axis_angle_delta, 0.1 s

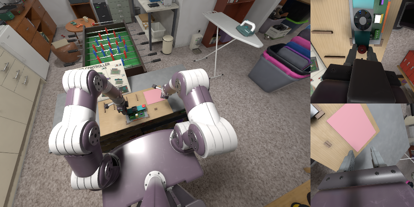R 446 -244 136, 49 -7 -87, 76 -46 47, 50. L 420 80 88, 0 0 -100, -99 16 0, 34. Base. Camera 6 -23 808, 48 -17 -86, -33 -94 0

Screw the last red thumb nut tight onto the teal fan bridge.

right position: 0.0 0.0 0.0
left position: 0.0 0.0 0.0; rotation: 0.00 0.00 1.00 26.0
base: 0.0 0.0 0.0
